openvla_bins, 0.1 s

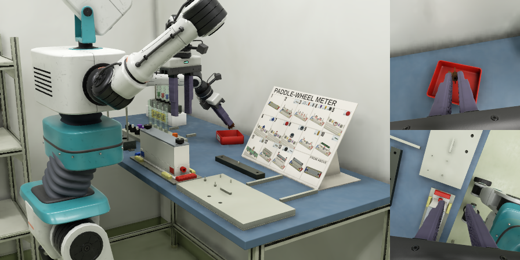R -42 -59 1469, 1 97 24, -74 17 -66, 44. L 142 -34 2046, 56 67 49, 50 20 -84, 12. Base. Camera 550, -1 -97 -24

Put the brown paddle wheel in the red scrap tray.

128 128 128 128 128 128 87 127 134 130 128 128 128 16 128 128 128
